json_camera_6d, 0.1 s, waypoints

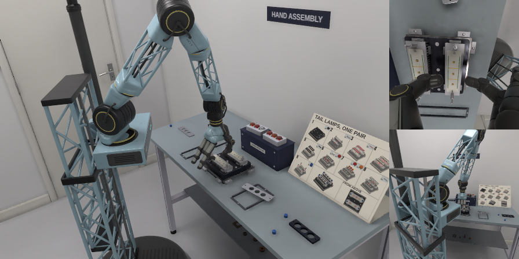R 117 130 1581, 11 88 46, -86 32 -41, 44, tips 0 -35 158, 30 125 157, 0 33 160, -30 122 159. Base. Camera 936, -10 -88 -46
{"arm": {"position": [0.117, 0.130, 1.581], "rotation": [0.507, 0.349, -0.788, -0.855, 0.319, -0.409], "gripper": 0.044, "thumb": [0.000, -0.035, 0.158], "index": [0.030, 0.125, 0.157], "middle": [0.000, 0.033, 0.160], "ring": [-0.030, 0.122, 0.159]}, "base": [0.000, 0.000, 0.000]}

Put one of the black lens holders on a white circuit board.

{"arm": {"position": [0.122, 0.110, 1.554], "rotation": [0.417, 0.376, -0.828, -0.902, 0.282, -0.326], "gripper": 0.045, "thumb": [0.000, -0.036, 0.158], "index": [0.030, 0.126, 0.157], "middle": [0.000, 0.032, 0.160], "ring": [-0.030, 0.125, 0.156]}, "base": [0.000, 0.000, 0.000]}
